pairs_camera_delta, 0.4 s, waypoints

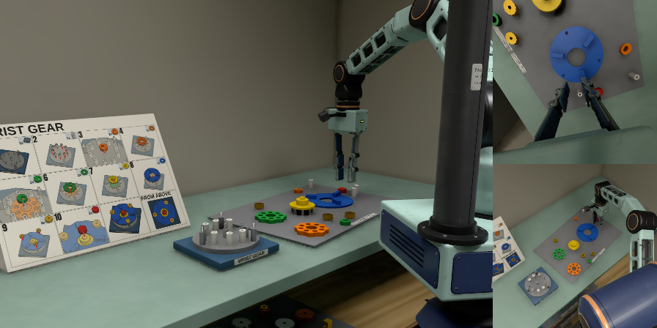R 281 27 1421, 0 98 18, -67 -13 73, 30. Base. Camera 386, 0 -98 -19

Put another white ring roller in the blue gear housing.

position x=+31 y=+13 z=+32 rotation rx=+0.7 ry=+0.4 rz=+0.2 | base forward=-1 left=+0 turn_left=+0.0
